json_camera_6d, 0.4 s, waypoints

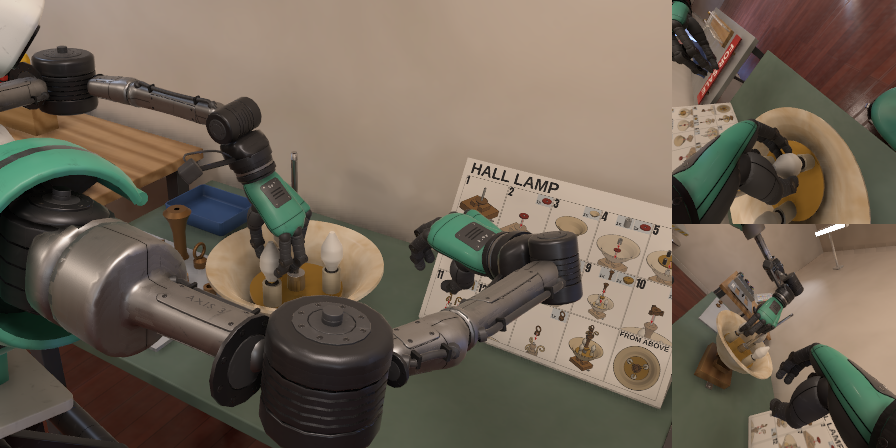R 132 63 971, -11 44 89, -62 -73 29, 28, tips 15 25 124, 24 68 125, 6 69 125, -10 40 66, -21 39 60. L -98 54 1128, -12 72 68, -76 -51 41, 29, tips 15 -24 124, 24 -69 126, 6 -68 124, -10 -40 64, -21 -39 58. Base. Camera 1504, 1 -88 -47
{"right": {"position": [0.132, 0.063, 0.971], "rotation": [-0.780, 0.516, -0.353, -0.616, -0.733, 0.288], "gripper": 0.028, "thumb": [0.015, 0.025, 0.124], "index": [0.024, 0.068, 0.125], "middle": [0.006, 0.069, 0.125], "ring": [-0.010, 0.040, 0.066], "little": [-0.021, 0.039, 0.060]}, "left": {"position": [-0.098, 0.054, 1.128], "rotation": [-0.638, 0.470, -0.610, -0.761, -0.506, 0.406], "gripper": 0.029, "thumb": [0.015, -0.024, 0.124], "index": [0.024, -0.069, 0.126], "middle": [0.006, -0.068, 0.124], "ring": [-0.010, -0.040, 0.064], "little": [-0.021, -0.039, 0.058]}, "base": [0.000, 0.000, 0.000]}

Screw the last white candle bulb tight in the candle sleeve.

{"right": {"position": [0.131, 0.062, 0.971], "rotation": [-0.780, 0.517, -0.353, -0.616, -0.733, 0.288], "gripper": 0.028, "thumb": [0.015, 0.025, 0.124], "index": [0.024, 0.067, 0.125], "middle": [0.006, 0.069, 0.125], "ring": [-0.010, 0.040, 0.066], "little": [-0.021, 0.039, 0.060]}, "left": {"position": [-0.099, 0.054, 1.128], "rotation": [-0.998, 0.059, 0.032, -0.022, -0.744, 0.668], "gripper": 0.014, "thumb": [0.016, -0.037, 0.121], "index": [0.023, -0.059, 0.124], "middle": [0.006, -0.064, 0.123], "ring": [-0.010, -0.040, 0.060], "little": [-0.020, -0.040, 0.055]}, "base": [0.000, 0.000, 0.000]}
